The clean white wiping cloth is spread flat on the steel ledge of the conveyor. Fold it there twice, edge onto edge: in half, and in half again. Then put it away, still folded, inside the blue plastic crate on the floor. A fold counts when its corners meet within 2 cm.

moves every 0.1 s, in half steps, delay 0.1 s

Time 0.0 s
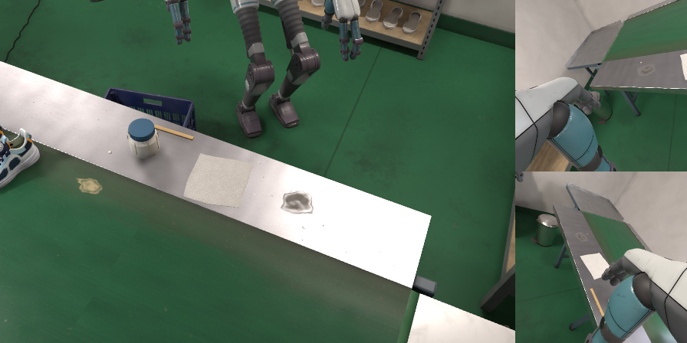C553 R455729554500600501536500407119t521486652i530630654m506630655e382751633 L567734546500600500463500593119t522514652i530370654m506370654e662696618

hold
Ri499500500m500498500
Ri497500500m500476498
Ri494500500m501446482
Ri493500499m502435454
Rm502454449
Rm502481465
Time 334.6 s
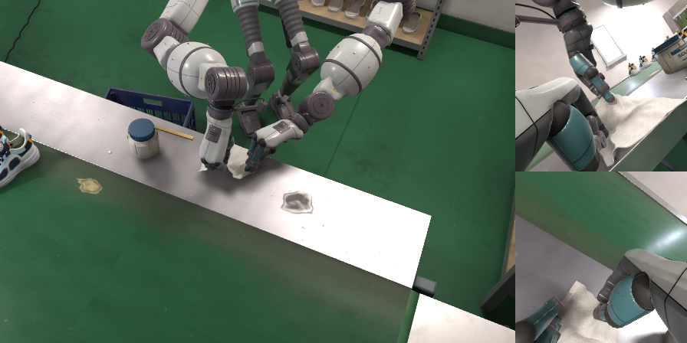C553 R490781469510597522456525414000t520548654i525565655m509556578e441763573 L509792475455579458558561554000t530446600i526441653m508446593e616731594

L500508500e501514502
L500500500i499498501e500496500
hold
Li500499500
Li500501500
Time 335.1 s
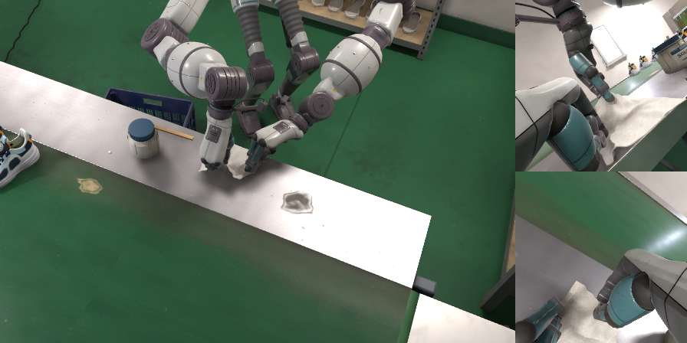C553 R490781469510597522456525414000t520548654i525565655m509556578e441763573 L509792475455579458558561554000t530446600i526440654m508446593e616731594

hold
hold
hold
hold
Li500501500
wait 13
R501500502
R508494517497500502500 Li500502499
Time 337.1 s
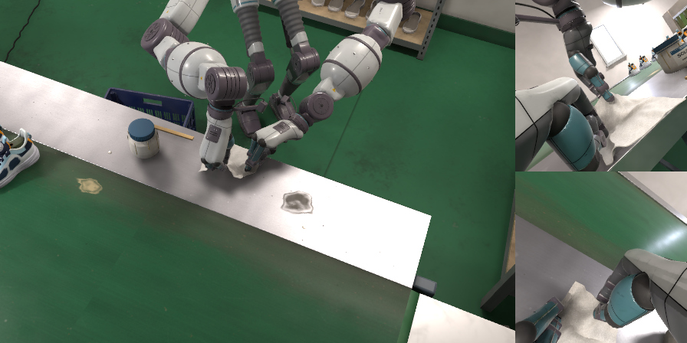C553 R490781469510597522456525414000t520548654i525565655m509556578e441763573 L509792475455579458558561554000t530446600i526440654m508446593e616731594

R515490534491500504500
R521494544489500506500
R523502550491502504500 Li500501500
R523510550492504503500 Li500499500
R523516548494504505500 Li500500499
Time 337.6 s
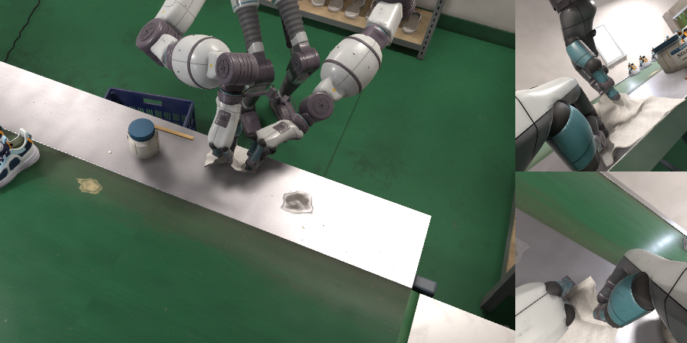C553 R495780480507599514454515413000t520548654i525565655m509556578e436767577 L509792475455579458558561554000t530446600i526441654m508446593e616731594

R523524543495502504500 Li500501500
R522530539497502502500
R517534532497502502500
R512532523495500504500 Li500503499
R507520512 Li500501500
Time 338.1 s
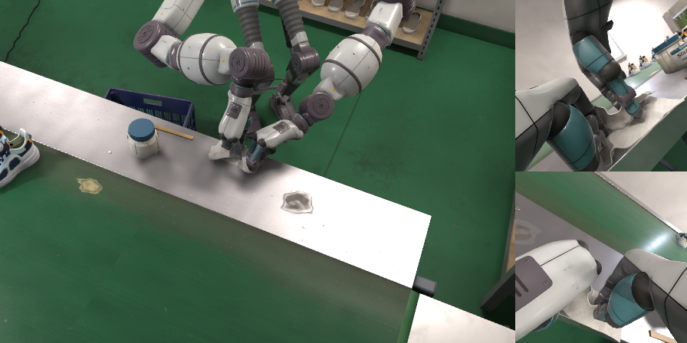C553 R500788490504600508452509413000t520548654i525565655m509556578e433773583 L509792475455579458558561554000t530445600i526441653m508446593e616731594

hold
R500500500
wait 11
Li500501500
hold
hold
hold
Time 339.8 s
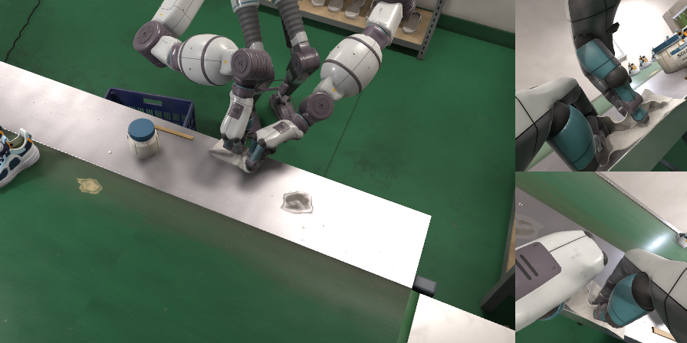C553 R501789491503600507452508413000t520547654i525565655m509556578e432774584 L509792475455579458558561554000t530445600i526441653m508446593e616731594

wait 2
L513494500
L526488501
L535486503
L539488508
L537488509500502500500
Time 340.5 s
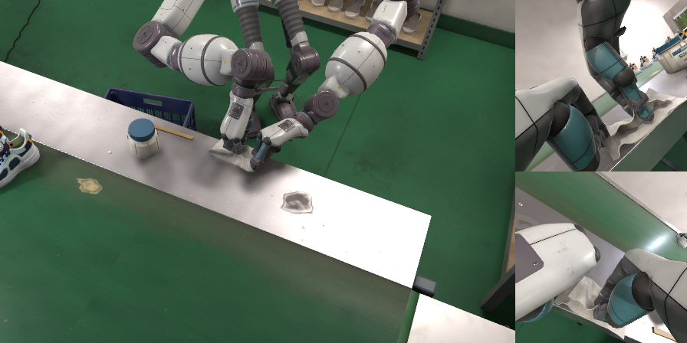C553 R501789491503600507452508413000t520547654i525565655m509556578e432774584 L515790475455579458558561554000t530445600i526441653m508446593e622729596

L537488509
L536488511
L537486509
L534484512
L534482512
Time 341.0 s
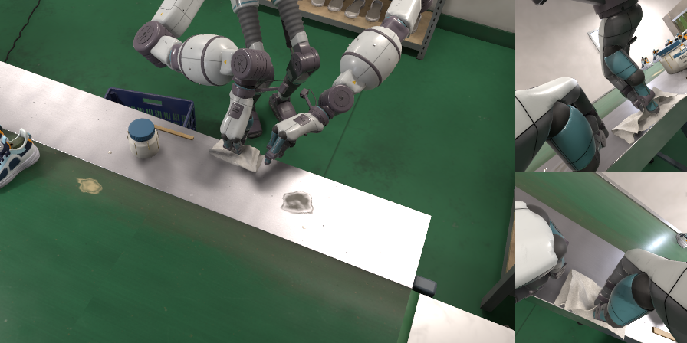C553 R501789491503600507452508413000t520547654i525565655m509556578e432774584 L525786478455579458558561553000t530445600i526441653m508446593e632725599

L531480514
L531480514
L529480515
L528478517
L528478517
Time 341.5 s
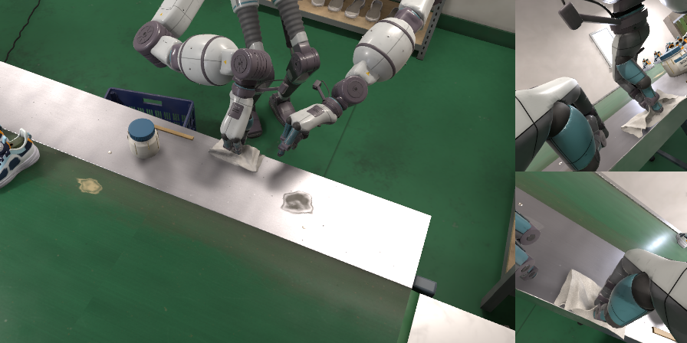C553 R501789491503600507452508413000t520547654i525565655m509556578e432774584 L533781482455579458558561553000t530445600i526441653m508446593e641720602

L525480516
L514488509
hold
hold
hold
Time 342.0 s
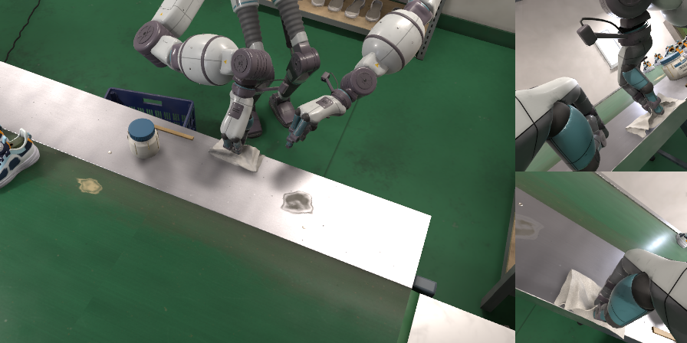C553 R501789491503600507452508413000t520547654i525565655m509556578e432774584 L537778485455579458558561553000t530445600i526441653m508446593e645717604

hold
hold
hold
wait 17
R501500504491504504500e489496506
R503498508479506508500
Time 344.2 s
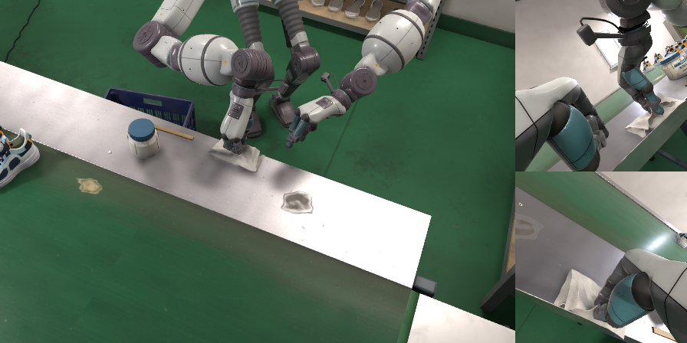C553 R501789491503600507452508413000t520547654i525565655m509556578e432774584 L537778485455579459558561553000t530445600i526441653m508446593e645717604

R504498509474506512500
R506500511474506512500
R504500509474506512500
R504502509475506514500 L500500500
R504500509475506514500
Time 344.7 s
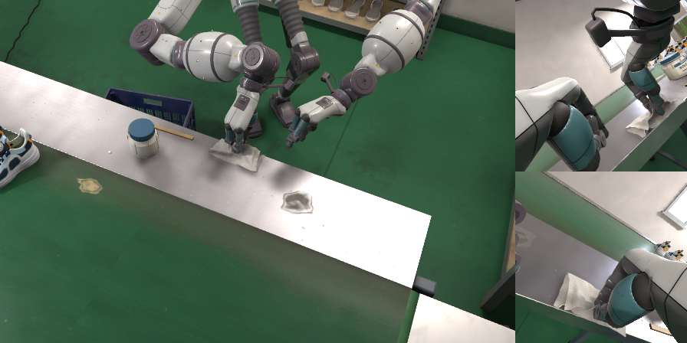C553 R501789493492598482447481417000t520547654i525565655m509556578e428776588 L537778485455579459558561553000t530445600i526441653m508446593e645717604

R504502509474506515500
R504504509474506515500
R506504508475506514500
R506502508475506514500
R506502508474506515500e503504500
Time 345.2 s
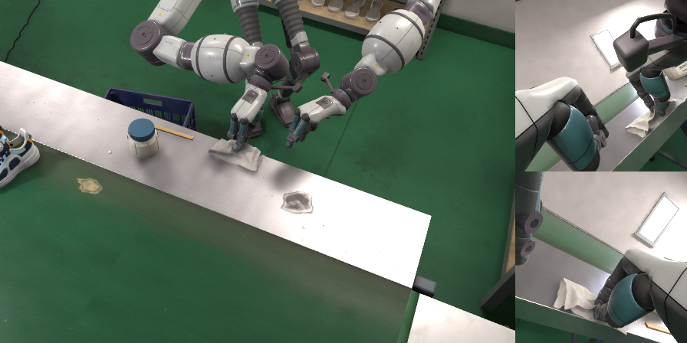C553 R502789494480590462447457427000t520547654i525565655m509556578e428778589 L537777485455579459558561553000t530445600i526441653m508446593e645717604

R506504508475506516500
R505504506475506516500
R505504506476506515500
R506504508476504515500
R506506508476504515500
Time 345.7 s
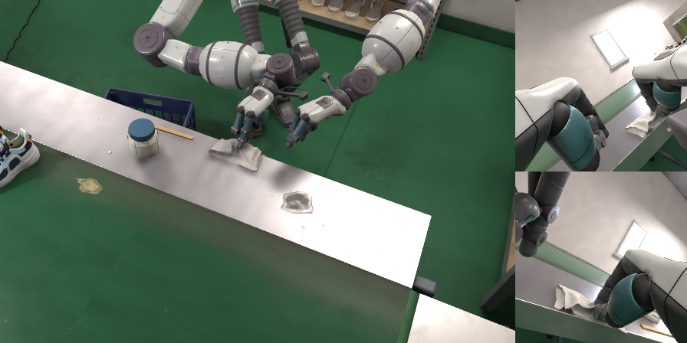C553 R503788495464573442451433444000t520547654i525564655m509556578e430781590 L537778485455579459558561553000t530445600i526441653m508446593e645717604

R506506508478504514500e514520505
R504504505486502508500e512518506
R500502500495502504500
hold
hold
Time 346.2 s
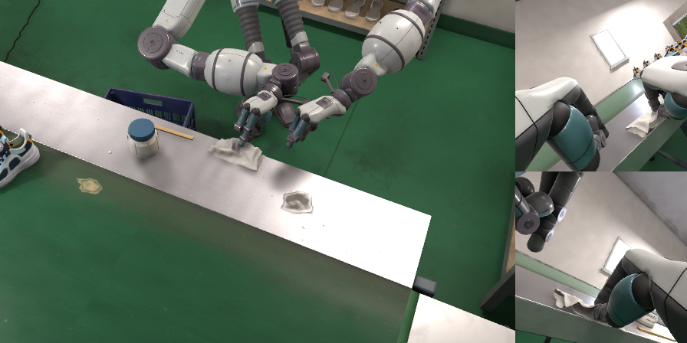C553 R503789496457562434456422455000t520547654i525564655m509556578e432784591 L537777485455579459558561553000t530445600i526441653m508446593e645717604

hold
R498500494
R494498489
R496498491
hold
hold
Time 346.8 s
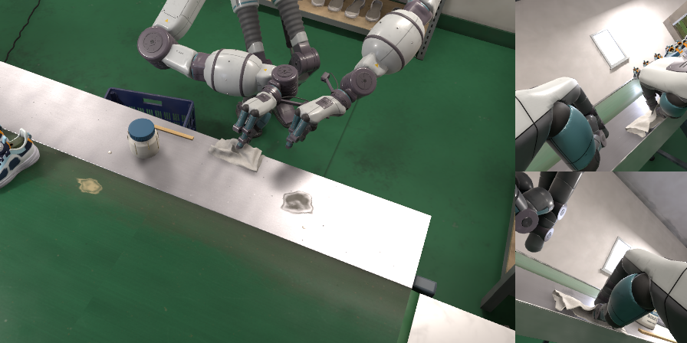C553 R503788495457562434456422455000t520547654i525564655m509556578e432783590 L537778485455579459558561553000t530445600i526441653m508446593e645717604

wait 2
R500498500
R500496500t502512496i501490496m500500502
R500496500t502502498i500501499m500500507
R500496500t502494499i499510500m500499513
R500496500t501492500i498513501
Rt501491501i498511500m500500507
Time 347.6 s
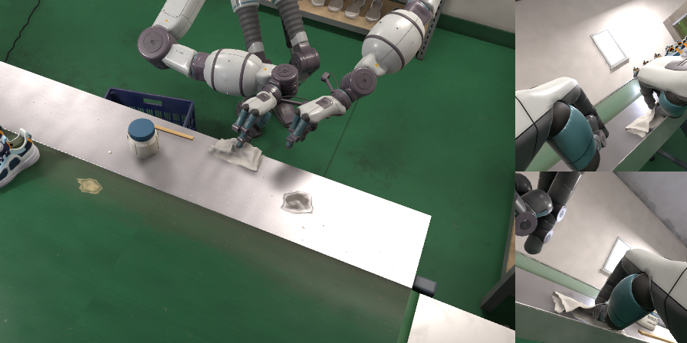C553 R503787495457562434456422455000t521545653i525570655m509554589e432783590 L537778485455579459558561553000t530445600i526441653m508446593e645717604

R504498505t500496501i499504500
R507500510t500499500i500500499m500500501e506514508
R509500516i500499500e510524513
R512500519e511524512
R513500520e513524510
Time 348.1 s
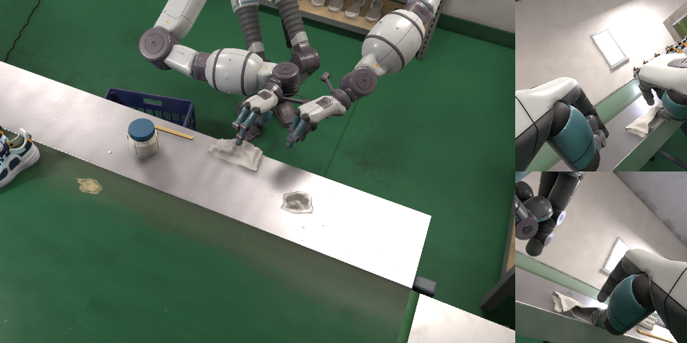C553 R504787497457562434456422455006t521540653i523577655m509555593e433786592 L537777485455579459558561553000t530445600i526441653m508446593e645717604

R514498522e513524510
R516496525e518530514
R515494524e520534517
R510494513e514524512
R504500505
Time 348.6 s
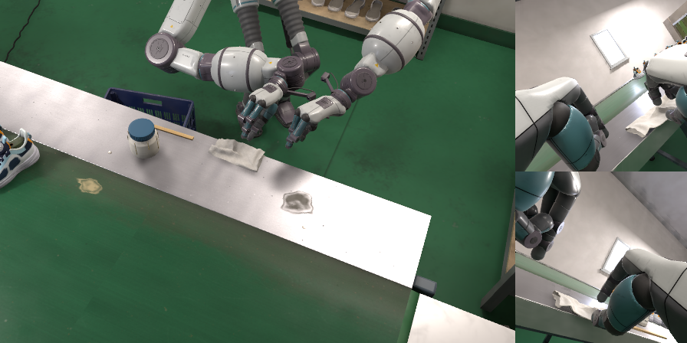C553 R508786503458562434456423455006t521540653i523577655m509555593e438794596 L537777485455579459558561553000t530445600i526441653m508446593e645717604

hold
hold
R493492498510494497500t500502500i500498500e493506510
R486486495521488494500t500505500i501495500e486508518
R481484494525484494500i501494500e476496515
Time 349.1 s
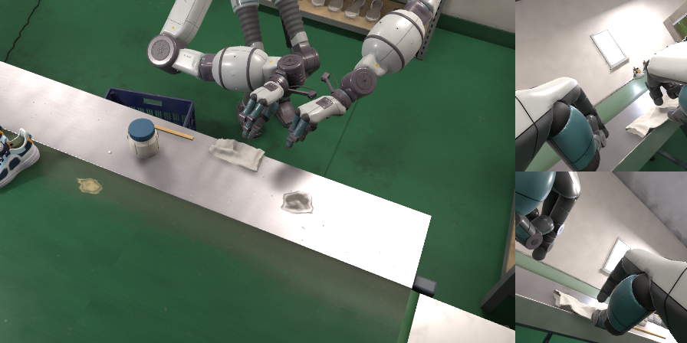C553 R507785503460566437456426449004t521541653i524576655m509555593e437796598 L537778485455579459558561553000t530445600i526441653m508446593e645717604

R478482494528484491500t500501500i500498500e469482506
R474486492530486490500t501506498i501494498m500500499
R473490490532486489500t500501500i500499500m500500501
R467492490532488486500t500501500i500498500m500499500
R462494489531490484500t500505498i501494498m500500497
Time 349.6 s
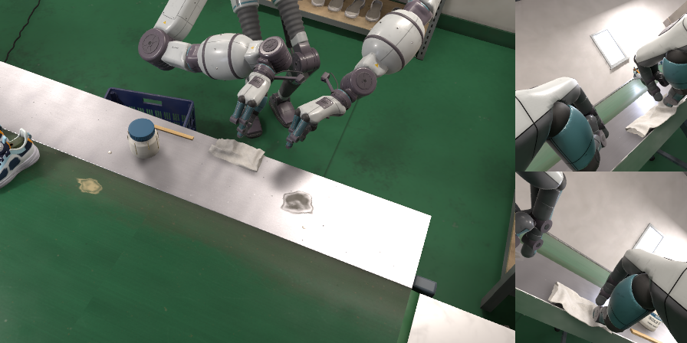C553 R501783502474585454460447426000t522546653i524570655m509554593e429790599 L537778485455579459558561553000t530445600i526441653m508446593e645717604

R456500485531492484500t501512497i502488496m500499496e468472501
R454502482531492484500t500499501i500503501m500500501e462460499
R454506482531494484500i499505502e469466499
R456510485530496483500e482478499
R466518488526498485500
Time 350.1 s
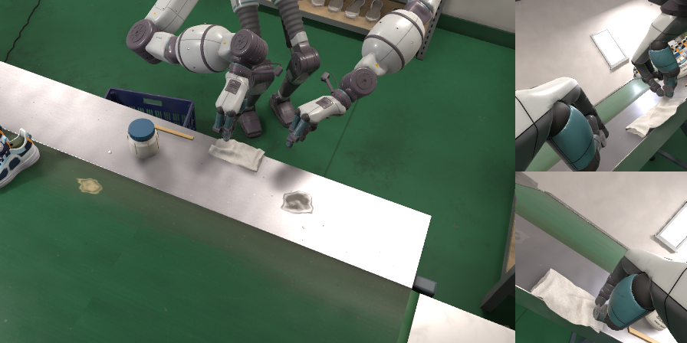C553 R490785499490597480460477411000t522547653i524570655m509554592e421783599 L537777485455579459558561553000t530445600i526441653m508446593e645717604

R476524491522500489500 L500500500
R488518494512500493500
hold
hold
hold
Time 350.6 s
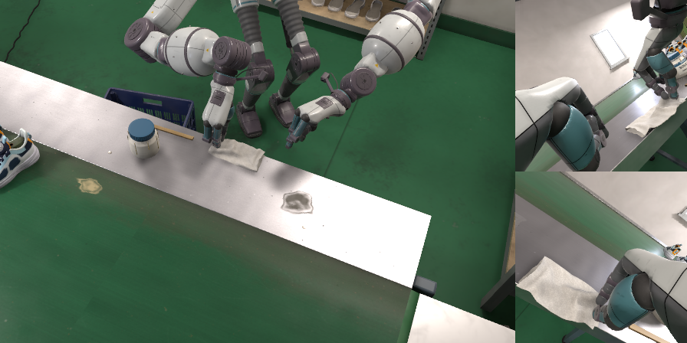C553 R486789497497600493459492409000t522546653i524570655m509554593e421783599 L537778485455579459558561553000t530445600i526441653m508446593e645717604

hold
hold
R500502500
R500506500
R500508500
R500508500
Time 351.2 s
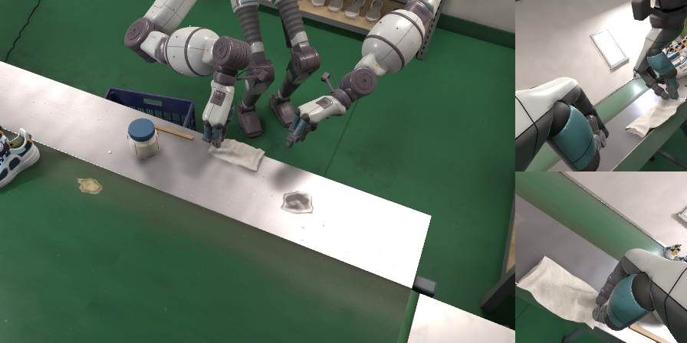C553 R486789497497600492459492409000t522546653i524570655m509554593e421783599 L537777485455579459558561553000t530445600i526441653m508446593e645717604

R500508500
R500508500
R500508500
R500500500t500499500
hold
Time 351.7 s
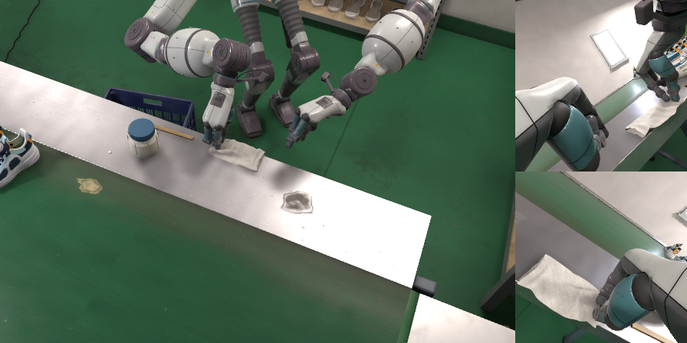C553 R486790497497600492459492409000t521547653i524570655m509554593e421783600 L537777485455579459558561553000t530445600i526441653m508446593e645717604

hold
hold
hold
hold
R501502502492500506500
R502502503484500509500
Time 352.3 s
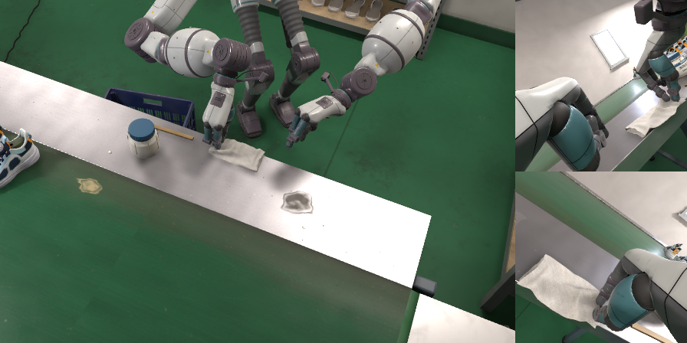C553 R486790497497600492459491409000t521546653i524570655m509554593e421783600 L537778485455579459558561553000t530445600i526441653m508446593e645717604

R501504504488500507500
R501504502
hold
hold
Rt500498501
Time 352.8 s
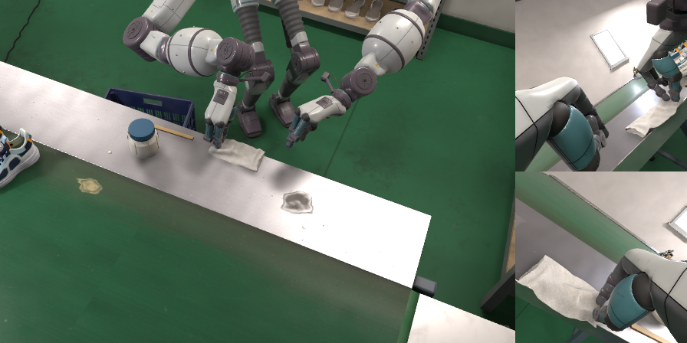C553 R486790498492599485460483410000t521546653i524570655m509554593e420784601 L537777485455579459558561553000t530445600i526441653m508446593e645717604

R498504497502500499500t500495501i500503500
R497506492505502496500t500490501i499507500
R496508491508502494500t500486500i499510499
R497508492509500496500t500482500i499511500
R497506492509500496500t500478500i499511500
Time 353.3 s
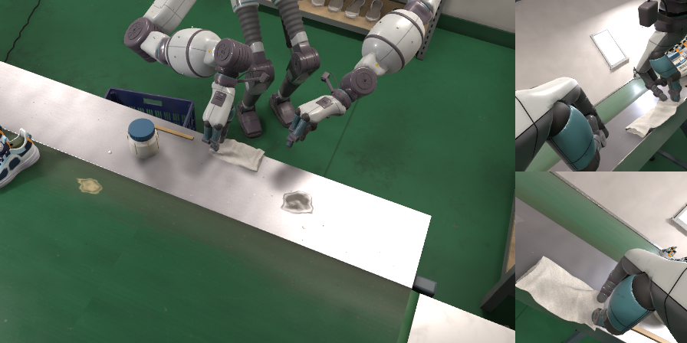C553 R486790497495599489459488410006t521540652i524578655m509554593e421784600 L537777485455579459558561553000t530445600i526441653m508446593e645717604

R497506492508500497500t500476500i498511500
R497506492506500498500t500479500i498511500
R497502492504500499500t500488499i499506500
R497498492503500498500t500504500i500502500
R498498494t500511501
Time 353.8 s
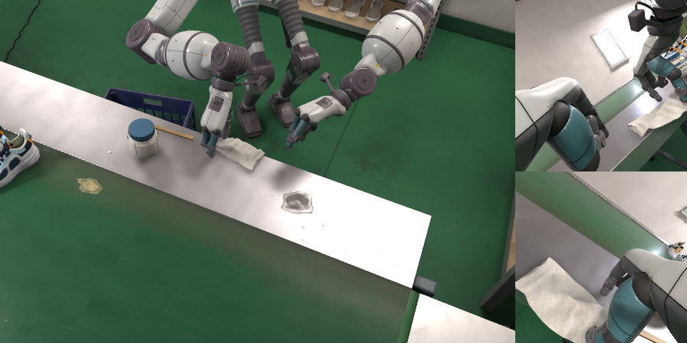C553 R485791495498600495458495409040t521513652i522592655m509554593e423783598 L537778485455579459558561553000t530445600i526441653m508446593e645717604

R496500495502500499500t500511501i500499500
R495502494
R497502492t500506500
R497504492
R497504492500500500500t501506500
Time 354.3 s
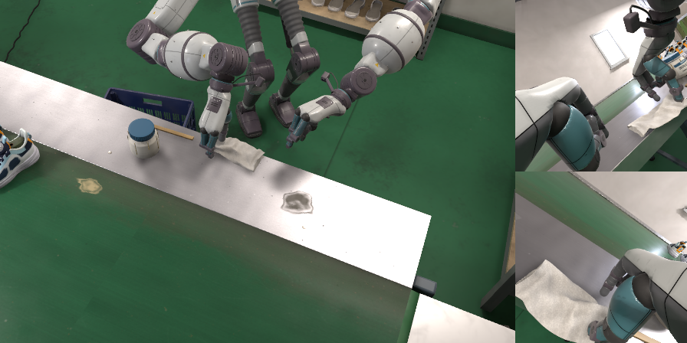C553 R484790493499600496458496409030t521522653i522592655m509554593e423783597 L537777485455579459558561553000t530445600i526441653m508446593e645717604

R497504492
R498504494500500500500
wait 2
Rt501500500
hold
Rt501499500
hold
R500496500t500503500i500496500
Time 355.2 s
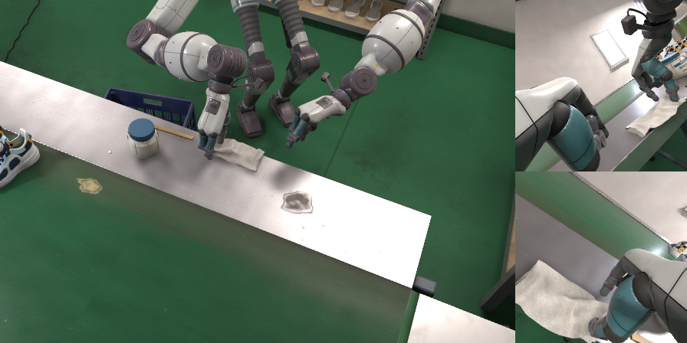C553 R484790492499600497458497409026t521526653i522592655m509554593e424783597 L537777485455579459558561553000t530445600i526441653m508446593e645717604

R503480500t500504500i500495500
R513472498498502501500t500504500i501495500
R531478491501506502500t500504500i501495500
R545490486503508500500t500501500i500497500
R550498483502508499500t500509498i501490498m500500498
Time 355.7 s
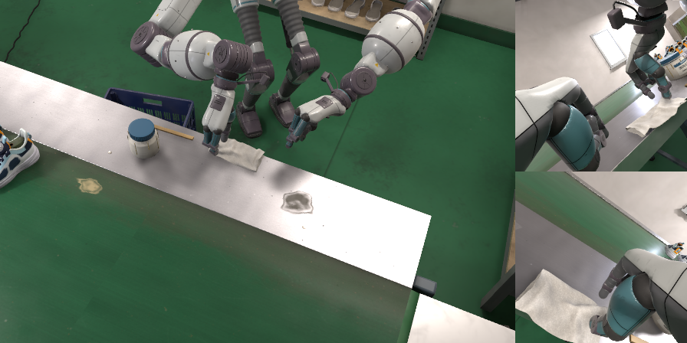C553 R488786491498600497456497410018t522531653i523585655m509554593e427782593 L537777485455579459558561553000t530445600i526441653m508446593e645717604

R545504483502504499500t500501500i500499500m499500500
R538510487t500503499i500496499m500500499
R527512490t500497501i500503501m500500501
R514508495i500502501
hold
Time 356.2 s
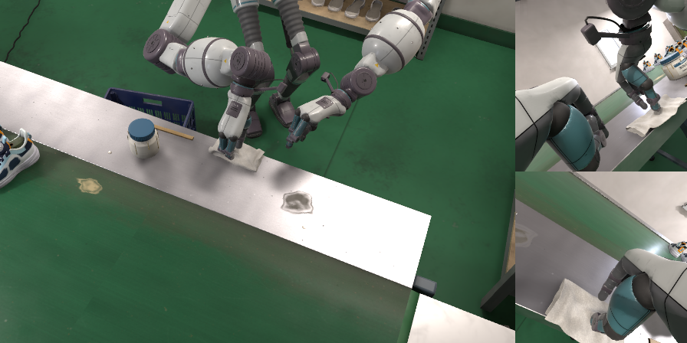C553 R498787487499600499454498411015t522533653i523582655m509554592e439784586 L537778485455579459558561553000t530445600i526441653m508446593e645717604

hold
hold
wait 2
R498504501
R498508501
R498510501e494498502
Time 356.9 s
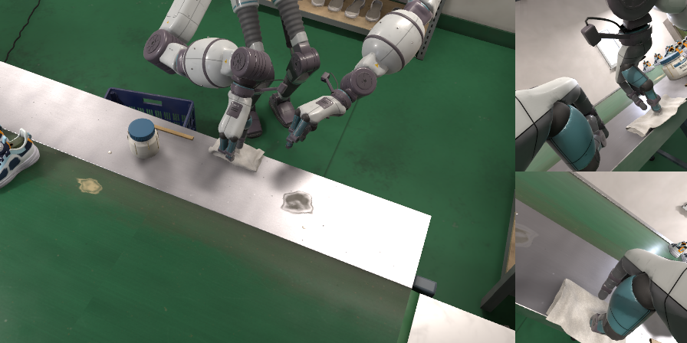C553 R498788488499600498454498411016t522532653i523583655m509554593e438784587 L537778485455579459558561553000t530445600i526441653m508446593e645717604

R500510500
R500508500
R501510502
R501510502
R502510499
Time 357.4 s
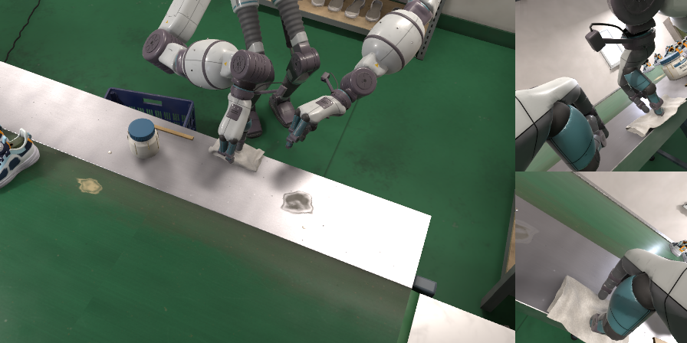C553 R498790488499600498453498411015t522533653i523583655m509554593e437785588 L537777485455579459558561553000t530445600i526441653m508446593e645717604

R500500500
R500500500
hold
hold
hold
hold
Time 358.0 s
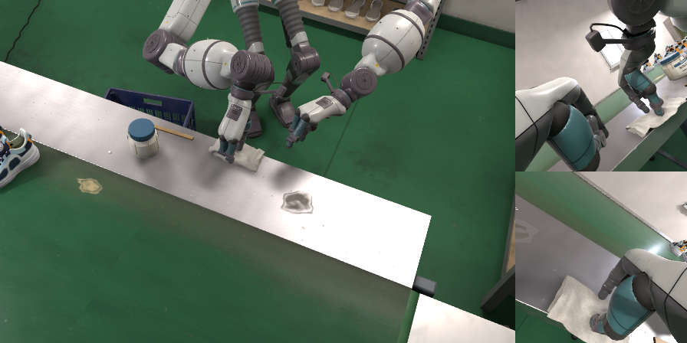C553 R498790488499600498454498411016t521533653i523583655m509554593e437785588 L537778485455579459558561553000t530445600i526441653m508446593e645717604

hold
R500502500
R500504500
R499504498500490500500
R498504497500478500500
R498504497500472500500
R498504497500470500500t499500500
R496504498500468500500
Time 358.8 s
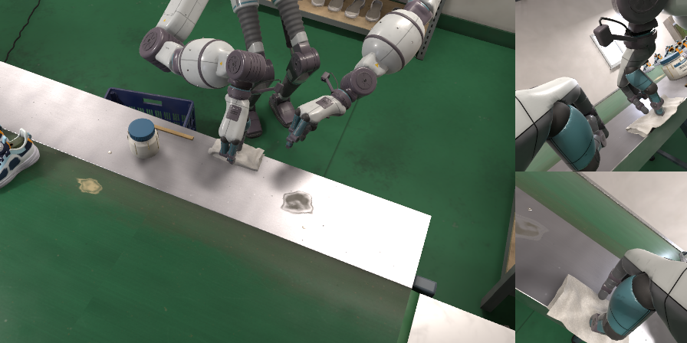C553 R498791487499600499469498405016t522533653i523583655m509554593e433783590 L537777485455579459558561553000t530445600i526441653m508446593e645717604

R497504500499468498500
R498504497499470498500
R498504497499470498500
R498504497499468498500
R498504497499468498500
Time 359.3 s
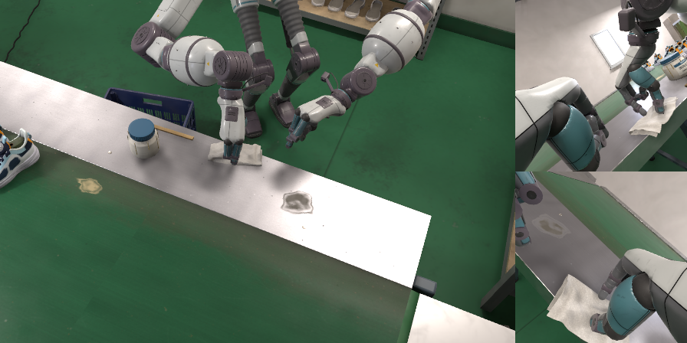C553 R498791487499600498494498400015t522533653i523583655m509554593e427782593 L537777485455579459558561553000t530445600i526441653m508446593e645717604

R499504498500468500500
R499506498500468500500t499499501
R498504497499470498500
R498504497499470498500
R499506496499468498500
